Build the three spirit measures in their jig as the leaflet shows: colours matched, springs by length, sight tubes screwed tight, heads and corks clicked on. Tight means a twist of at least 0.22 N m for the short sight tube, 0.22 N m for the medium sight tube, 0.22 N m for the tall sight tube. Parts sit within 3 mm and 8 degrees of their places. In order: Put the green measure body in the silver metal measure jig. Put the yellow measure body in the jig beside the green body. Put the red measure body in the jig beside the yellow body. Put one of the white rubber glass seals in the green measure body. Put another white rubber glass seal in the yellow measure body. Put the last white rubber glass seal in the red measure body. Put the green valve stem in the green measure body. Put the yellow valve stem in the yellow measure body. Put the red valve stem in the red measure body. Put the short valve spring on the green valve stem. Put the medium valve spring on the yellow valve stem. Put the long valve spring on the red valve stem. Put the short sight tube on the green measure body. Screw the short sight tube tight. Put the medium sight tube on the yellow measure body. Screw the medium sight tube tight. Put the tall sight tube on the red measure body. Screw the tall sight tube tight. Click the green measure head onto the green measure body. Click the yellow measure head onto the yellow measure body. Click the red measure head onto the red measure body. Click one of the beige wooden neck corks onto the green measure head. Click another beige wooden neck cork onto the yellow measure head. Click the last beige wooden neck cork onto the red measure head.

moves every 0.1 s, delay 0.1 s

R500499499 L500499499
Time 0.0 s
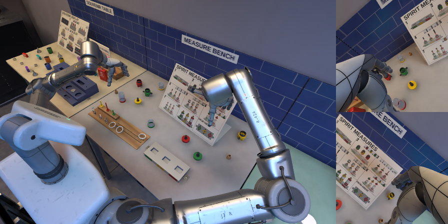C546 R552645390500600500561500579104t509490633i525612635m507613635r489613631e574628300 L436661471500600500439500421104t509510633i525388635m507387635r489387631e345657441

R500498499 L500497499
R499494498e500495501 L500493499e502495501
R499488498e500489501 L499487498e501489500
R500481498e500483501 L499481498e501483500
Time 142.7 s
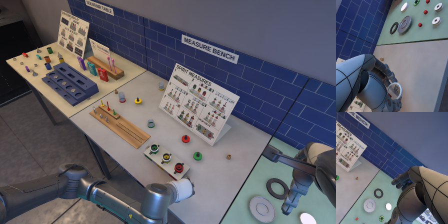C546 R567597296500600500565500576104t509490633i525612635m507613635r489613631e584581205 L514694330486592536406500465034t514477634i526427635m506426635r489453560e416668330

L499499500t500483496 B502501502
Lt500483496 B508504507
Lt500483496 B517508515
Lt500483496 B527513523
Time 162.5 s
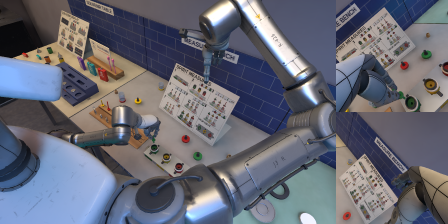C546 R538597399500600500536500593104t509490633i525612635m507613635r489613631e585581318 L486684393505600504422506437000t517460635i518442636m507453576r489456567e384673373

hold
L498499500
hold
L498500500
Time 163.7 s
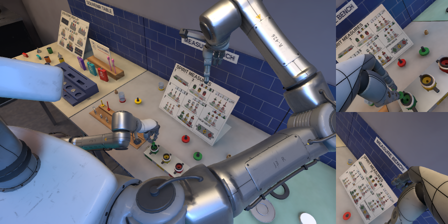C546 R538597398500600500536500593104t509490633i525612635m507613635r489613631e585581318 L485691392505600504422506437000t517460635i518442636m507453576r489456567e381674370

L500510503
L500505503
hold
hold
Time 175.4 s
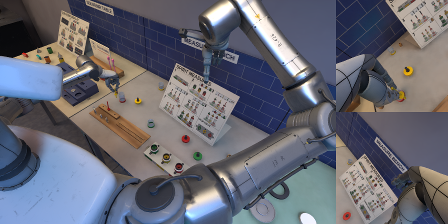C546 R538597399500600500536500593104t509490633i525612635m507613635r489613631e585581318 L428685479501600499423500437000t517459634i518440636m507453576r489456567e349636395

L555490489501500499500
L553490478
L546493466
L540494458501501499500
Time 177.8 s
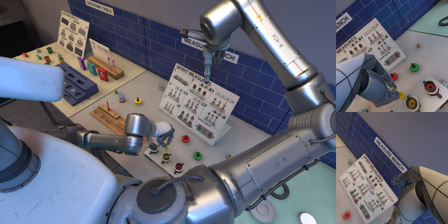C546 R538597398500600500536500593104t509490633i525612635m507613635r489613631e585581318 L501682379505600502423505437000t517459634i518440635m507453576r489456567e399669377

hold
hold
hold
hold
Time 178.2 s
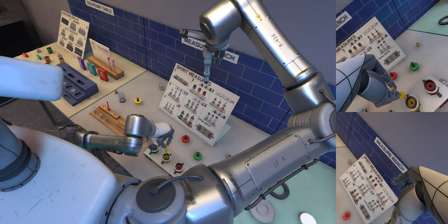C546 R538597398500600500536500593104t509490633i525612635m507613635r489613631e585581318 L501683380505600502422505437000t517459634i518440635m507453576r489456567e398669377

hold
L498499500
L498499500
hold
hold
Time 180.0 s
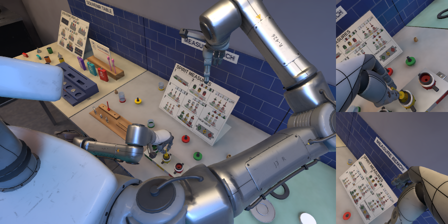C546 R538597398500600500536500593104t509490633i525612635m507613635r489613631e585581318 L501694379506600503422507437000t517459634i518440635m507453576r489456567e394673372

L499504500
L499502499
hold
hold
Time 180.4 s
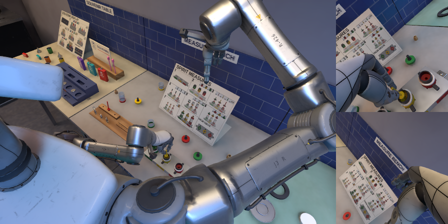C546 R538597398500600500536500593104t509490633i525612635m507613635r489613631e585581318 L501696380506600503422507437000t517459634i518440635m507453576r489456567e394673372

hold
L499504499e499498503
L499508499
L498510500
L498509499
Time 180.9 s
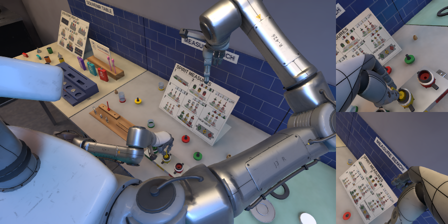C546 R538597398500600500536500593104t509490633i525612635m507613635r489613631e585581318 L501698380506600504423507437000t517459634i518440635m507453576r489456567e393673372

L499506499
hold
hold
hold
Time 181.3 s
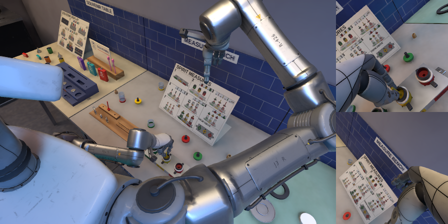C546 R538597398500600500536500593104t509490633i525612635m507613635r489613631e585581318 L501701380506600503422507437000t517459634i518440635m507453576r489456567e393674371

Lt500498500i500502500
Lt500501500i500501500
Li500499500
hold
Lt500501500i500498500
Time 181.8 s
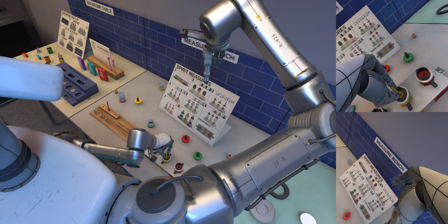C546 R538597398500600500536500593104t509490633i525612635m507613635r489613631e585581318 L501701380506600503422507437000t517460634i518439636m507453576r489456567e393674371

hold
Lt499505500i499495500
Lt499508500i499492500m500500502r500501502
Lr500501503
Lm500500502r500501504
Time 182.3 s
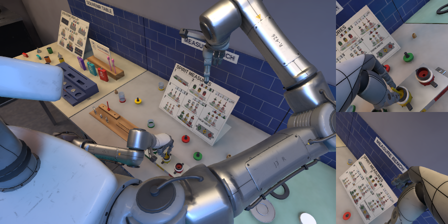C546 R538597398500600500536500593104t509490633i525612635m507613635r489613631e585581318 L501701380506600503422507437005t516465634i517434636m507453576r489456567e393674371

Lm500500502
hold
L498492499m499500502
L498481499
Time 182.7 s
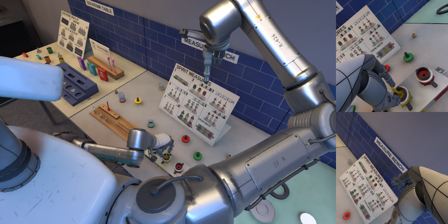C546 R538597398500600500536500593104t509490633i525612635m507613635r489613631e585581318 L501701380506600503422507437010t515468634i517430636m507453579r489457571e393674371

L494471505m500500501
L485467514
L473472525500500501500
L463484533e466484520
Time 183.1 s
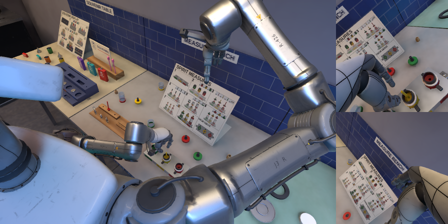C546 R538597398500600500536500593104t509490633i525612635m507613635r489613631e585581318 L498691382506600504422507437011t515468634i517430636m507453580r489457571e392671375

L458493539499500501500
L457496541
L457497540499500501500
L457497539
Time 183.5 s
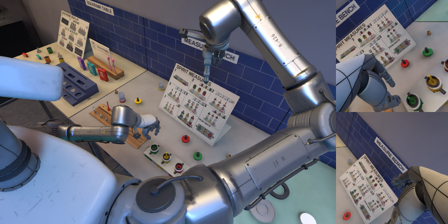C546 R538597399500600500536500593104t509490633i525612635m507613635r489613631e585581318 L483687398505600503422505437011t515468634i517430636m507453580r489457571e376665382

L457497540
L457496540500500501500
L457496540e462473507
L457496540499499501500
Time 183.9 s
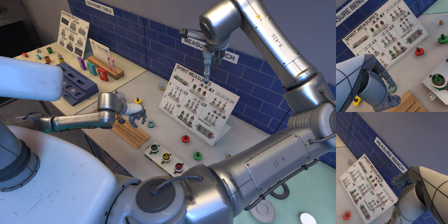C546 R538597398500600500536500593104t509490633i525612635m507613635r489613631e585581318 L466686414504600502422504437011t515468634i517430636m507453580r489457571e358657384

L457496540
L457497540
L457497540500500501500
L457496540
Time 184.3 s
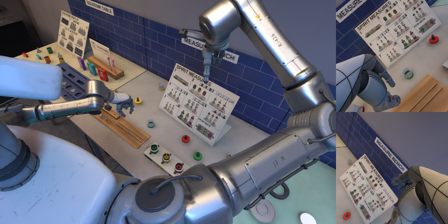C546 R538597399500600500536500593104t509490633i525612635m507613635r489613631e585581318 L448685432503600501422503437011t515468634i517430636m507453580r489457571e344646386

L458496540500500501500
L458496539
L458496539500500501500
L458496540
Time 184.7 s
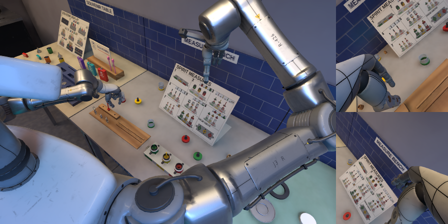C546 R538597399500600500536500593104t509490633i525612635m507613635r489613631e585581318 L431684449501600500422501437011t515468634i517430636m507453580r489457571e335635386

L461501537500499501500
L467510530500499501500
L478518520500500501500
L489522509
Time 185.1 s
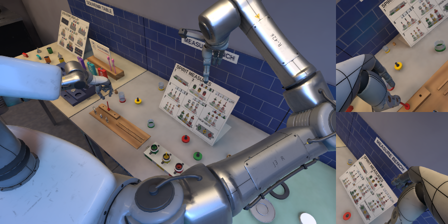C546 R538597399500600500536500593104t509490633i525612635m507613635r489613631e585581318 L415685464500600500422500437011t515468634i517430636m507453580r489457571e332628388

L497519501
hold
hold
hold
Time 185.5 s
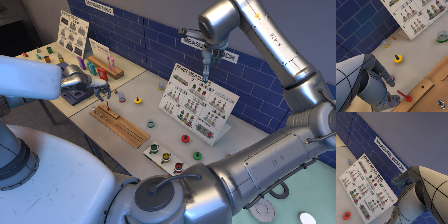C546 R538597399500600500536500593104t509490633i525612635m507613635r489613631e585581318 L412692467500600499422500437011t515468634i517430636m507453580r489457571e333631387

hold
L501499498
hold
L501499498
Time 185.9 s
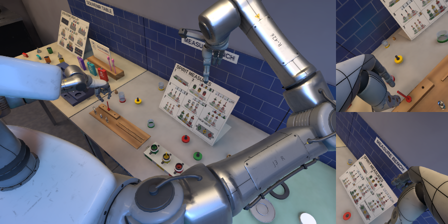C546 R538597399500600500536500593104t509490633i525612635m507613635r489613631e585581318 L413692467500600500422500437011t515468634i517430636m507453580r489457571e333631387

hold
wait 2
L502508500
L503516501
L502522501
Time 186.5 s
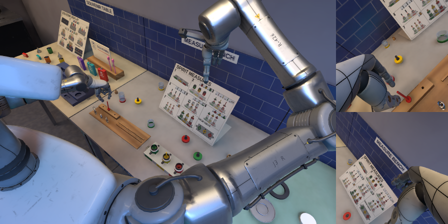C546 R538597399500600500536500593104t509490633i525612635m507613635r489613631e585581318 L413693467500600500422500437011t515468634i517430636m507453580r489457571e333632387

L501521500
L500519499
L500516498
L500509498
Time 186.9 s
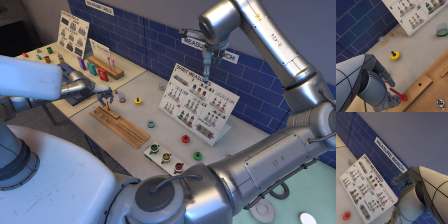C546 R538597399500600500536500593104t509490633i525612635m507613635r489613631e585581318 L414702467500600499422499437011t515468634i517430636m507453580r489457571e336636387

hold
hold
Lt501498500i500503500
Lt501495500i500506500
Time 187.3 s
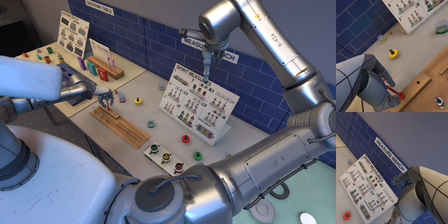C546 R538597399500600500536500593104t509490633i525612635m507613635r489613631e585581318 L413705467500600500422500437011t515468634i517430636m507453580r489457571e337638386

Lt501495500i500506500
Lt501495500i501507500
Lt501495500i501507500
Lt501496500i501507500
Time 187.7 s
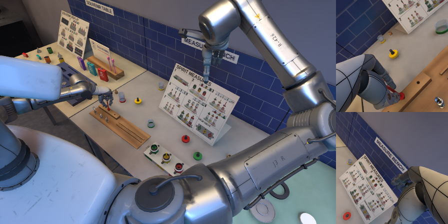C546 R538597399500600500536500593104t509490633i525612635m507613635r489613631e585581318 L414705467500600500422500437001t516462634i517438636m507453580r489457571e337638386

Lt501496500i501506499
Lt500498499
Lt500496498i500504498m500500498r500499498
Lm500500497
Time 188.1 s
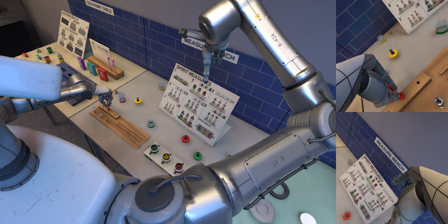C546 R538597399500600500536500593104t509490633i525612635m507613635r489613631e585581318 L414705467500600500422500437000t517461635i518442636m507453580r489457571e337638386

L500497499i500503499m500500497r500500497
L500489499t500497499m500500497r500500498
L500479499
L500475499
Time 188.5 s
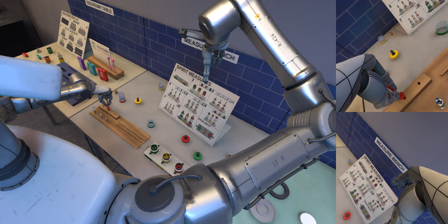C546 R538597399500600500536500593104t509490633i525612635m507613635r489613631e585581318 L414702467500600500422500437000t517461634i518442636m507453576r489456568e337637386

L500476499
L500485499
L500494499
hold
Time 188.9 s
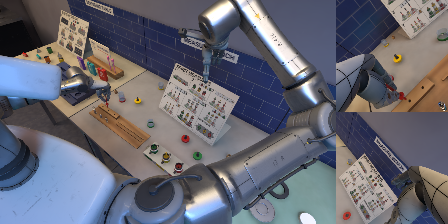C546 R538597398500600500536500593104t509490633i525612635m507613635r489613631e585581318 L413695467500600500422500437000t517461634i518442636m507453576r489456568e334633387

hold
L504488495
L509478490
L521478478
L533485467501500499500
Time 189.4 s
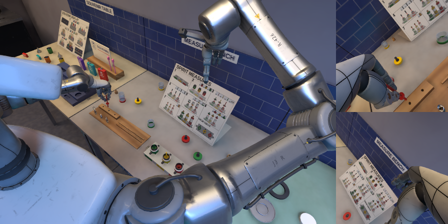C546 R538597399500600500536500593104t509490633i525612635m507613635r489613631e585581318 L415691466500600500422500437000t517461634i518442636m507453576r489456568e334632387

L540491460
L542493459501500499500
L542494459
L542494459501500499500
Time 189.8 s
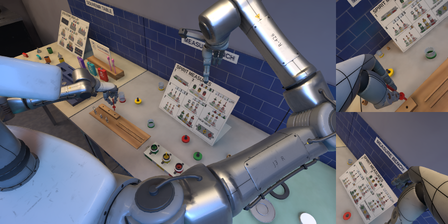C546 R538597398500600500536500593104t509490633i525612635m507613635r489613631e585581318 L430686451501600501423502437000t517461634i518442636m507453576r489456568e336637386

L542494459e522519503
L542494458e525519504
L542494458501501499500e529520504
L542494459
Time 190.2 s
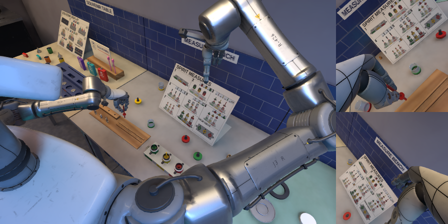C546 R538597399500600500536500593104t509490633i525612635m507613635r489613631e585581318 L447684434502600503423503437000t517461634i518442636m507453576r489456568e344645386

L542493459501500499500
L542494459
L541494459501500499500
L541494459
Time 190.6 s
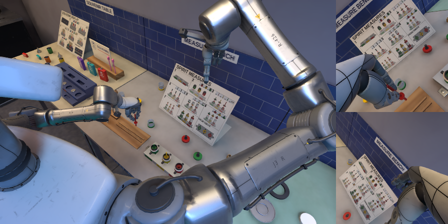C546 R538597399500600500536500593104t509490633i525612635m507613635r489613631e585581318 L464682418503600504423505437000t517461634i518442636m507453576r489456568e358654387

L541494459501501499500
L542494458
L541494459501500499500e549511497
L541493459501500499500e549508495
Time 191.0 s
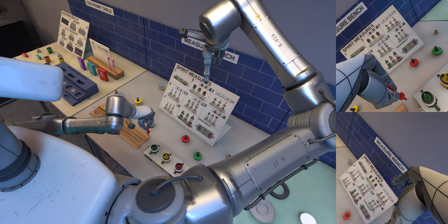C546 R538597398500600500536500593104t509490633i525612635m507613635r489613631e585581318 L482680401504600505422507437000t517461634i518442636m507453576r489456568e376662385

L541494459501500499500e550507493
L541494459501500499500
L540494459
L540494460501501499500
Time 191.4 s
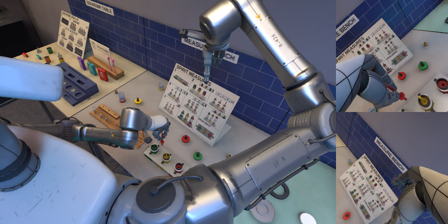C546 R538597398500600500536500593104t509490633i525612635m507613635r489613631e585581318 L499678384505600507423509437000t517461634i518442636m507453576r489456568e397665382

L537499462
L532506466501500499500e535501485
L519514479
L506519492
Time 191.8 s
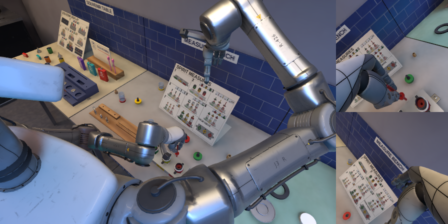C546 R538597398500600500536500593104t509490633i525612635m507613635r489613631e585581318 L515678368506599508423510437000t517461634i518442636m507453576r489456568e416666375

L499514499
L497505500
L498500499
hold
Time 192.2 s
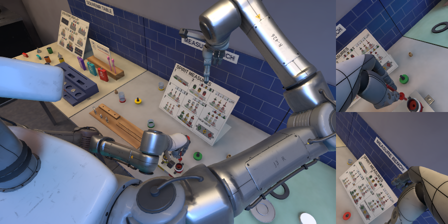C546 R538597399500600500536500593104t509490633i525612635m507613635r489613631e585581318 L517683367506599508423510437000t517461634i518442636m507453576r489456568e416668373

L499501498
L497508497501500499500
L495517495502500499500
L495521494503500498500
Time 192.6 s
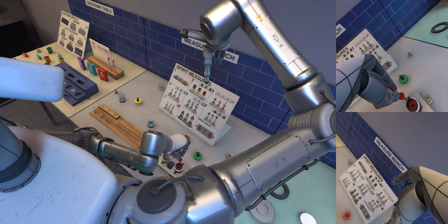C546 R539597398500600500536500593104t509490633i525612635m507613635r489613631e585581318 L517684366507599509423511437000t517461634i518442636m507453576r489456568e415668372

L496520494t500497500r500500499
L497515498t499497500
L499511503t500497499e496499502
Lt500497499
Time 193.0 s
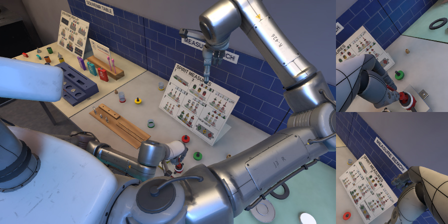C546 R538597398500600500536500593104t509490633i525612635m507613635r489613631e585581318 L515693364508599511423514438000t517461635i518442636m507453576r489456567e411672370

Lt500497499
Lt499497499
Lt499497499
Lt499497499
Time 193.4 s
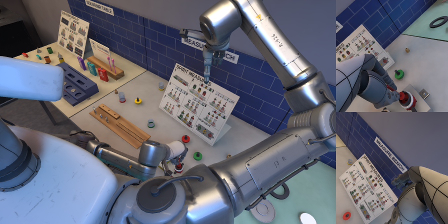C546 R538597398500600500536500593104t509490633i525612635m507613635r489613631e585581318 L516694365508599511423514438000t517461634i518442636m507453576r489456567e410671370

Lt499497499
Lt499497499
L498499500t499497499
Lt499497499
Lt499497499
Lt499497499
